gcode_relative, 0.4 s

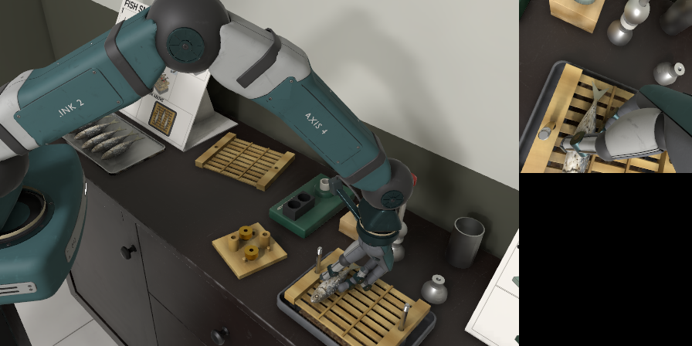R 581 -57 901, -58 -15 -80, 77 20 -60, 1, tips 48 26 124, 20 44 119, 5 40 64. Base. Camera 343 -625 1597, 12 79 -60, 99 -15 1

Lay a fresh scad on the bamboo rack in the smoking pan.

G91 G1 X-1.3 Y0.7 Z-6.0 A0.0 B0.0 C0.0 S0.0
